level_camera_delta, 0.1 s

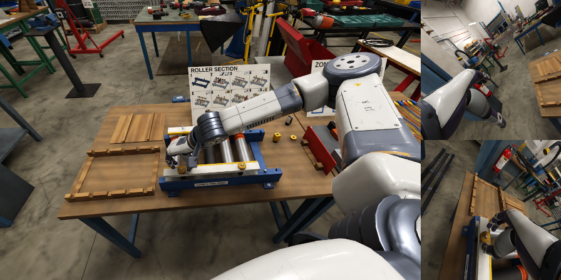R -101 512 364, -1 100 0, -95 -1 32, 39, tips 15 20 124, 24 74 125, 6 73 125, -10 40 66, -21 39 60. L -530 177 88, -19 91 38, 41 42 -81, 96, tips 15 12 123, 21 -106 124, 4 -106 125, -13 -107 122, -28 -104 102. Base. Camera 663, 0 72 69, 100 0 0

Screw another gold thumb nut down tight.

R500502500500520498500t500500500i500500500m500500500r500500499l500500499 L499501500 B500500500
